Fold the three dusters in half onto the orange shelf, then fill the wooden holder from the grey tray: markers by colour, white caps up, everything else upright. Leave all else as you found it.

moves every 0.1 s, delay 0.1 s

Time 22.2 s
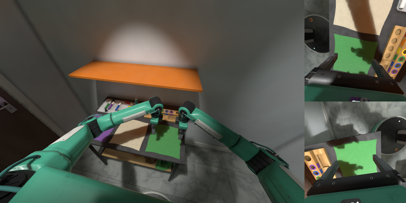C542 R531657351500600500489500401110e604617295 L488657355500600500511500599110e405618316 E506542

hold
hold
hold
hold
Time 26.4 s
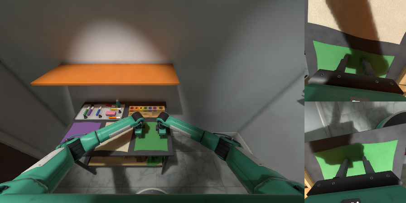C543 R514694355500600500501500400041e589629300 L472694355500600500499500600040e399628298 E500543

hold
hold
R500502499500500500494 L500502499500500500495
hold
hold
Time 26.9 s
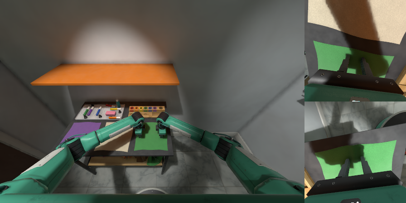C543 R514694355500600500501500400035e589629300 L472694355500600500499500600035e399628298 E500543

hold
R500502499500500500495 L500501499500500500494
hold
L500502499
hold
R500502499500500500494 L500502499500500499495
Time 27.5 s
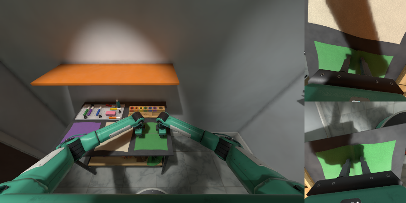C543 R514694355500600500501500400031e589629300 L472694355499600500499500600030e399628298 E500543

hold
hold
hold
R500502499500500500494 L500502499500500500494
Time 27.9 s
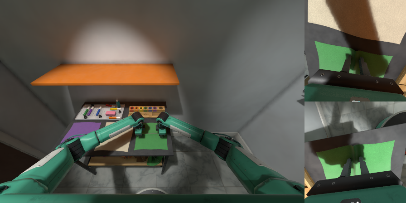C543 R514694355500600500501500400025e589629300 L472694355500600500499500600026e399628298 E500543

hold
hold
hold
R501502499500500500495 L500501499500500500494
hold
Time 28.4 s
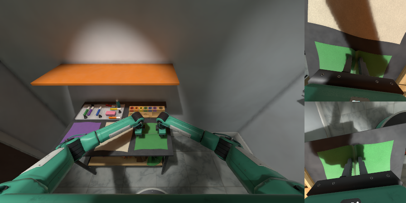C543 R514694355500600500501500400015e589629300 L472694355500600500499500600015e399628298 E500543

L500502500
hold
R501502499500500500495 L500502499500500500495
hold
R500503499500500500497
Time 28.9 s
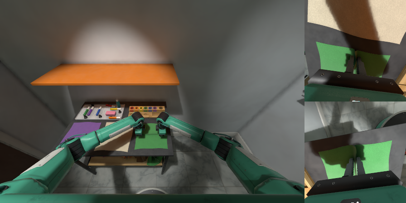C543 R514694355500600500501500400011e589629300 L472694355500600500499500600010e399628298 E500543

hold
R500502499500500500497 L500501499500500500497
L500502499
R501502499500500500505
